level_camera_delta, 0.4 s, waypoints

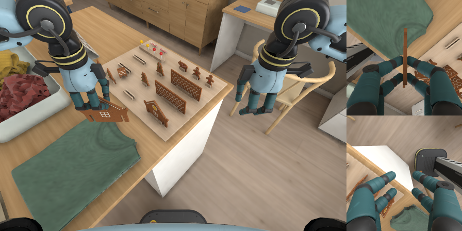R 201 339 272, 0 100 -1, 0 -1 -100, 29, tips 18 -23 131, 19 22 131, -19 22 131, -19 -23 131. L -199 335 271, 0 100 0, 0 0 100, 0, tips 18 9 128, 19 -7 128, -19 -7 129, -19 9 129. Base. Head 0 55. Camera 580, 0 82 57, 100 0 0

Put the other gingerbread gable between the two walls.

R499499499500500500501t500499500i500500500m500500500r500500500 L499500499500500500500t500486493i500523486m500523486r500476485 B479533618 E499500
